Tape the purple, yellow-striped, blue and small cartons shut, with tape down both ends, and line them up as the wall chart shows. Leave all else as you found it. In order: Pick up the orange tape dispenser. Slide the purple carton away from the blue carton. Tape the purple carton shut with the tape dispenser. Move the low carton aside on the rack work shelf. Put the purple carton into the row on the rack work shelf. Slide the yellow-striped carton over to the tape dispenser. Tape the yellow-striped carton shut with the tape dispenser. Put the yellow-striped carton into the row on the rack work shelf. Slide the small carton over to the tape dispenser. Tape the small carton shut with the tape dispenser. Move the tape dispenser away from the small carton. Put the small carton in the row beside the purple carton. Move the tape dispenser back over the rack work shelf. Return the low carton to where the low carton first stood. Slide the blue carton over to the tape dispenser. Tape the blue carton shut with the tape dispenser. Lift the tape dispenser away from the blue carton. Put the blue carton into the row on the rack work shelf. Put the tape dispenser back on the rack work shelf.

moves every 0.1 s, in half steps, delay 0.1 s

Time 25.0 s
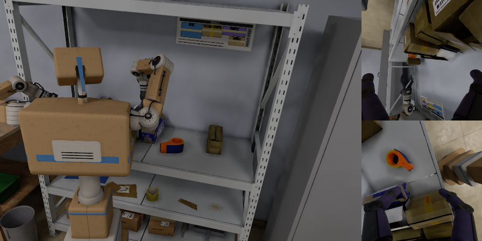C525 R466668614515599501449509415079t500448646i500544647e486582569 L350664606575556534462494593126t500600627i500398629e268636537

R588582524496442487500t500508500i500496500e546564533
R590582524496440487500t500508500e549568527
R590580524496442487500t500503500i500489499e548568521
R588578522496444487500t500503500i500499500e548570515
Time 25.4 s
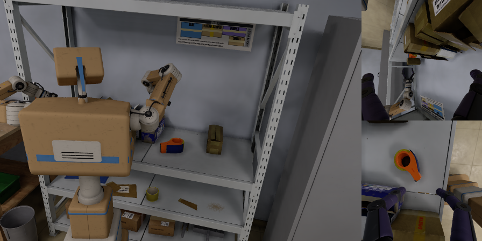C525 R485686621522598505491507401064t500458646i500539647e497595575 L350664606575556534462494593126t500600627i500398629e268636537

R582572521497448490500e547572510
R572562518497456492500e542564504
R563552515499462492500e532556502
R549538513499468492500e524546499
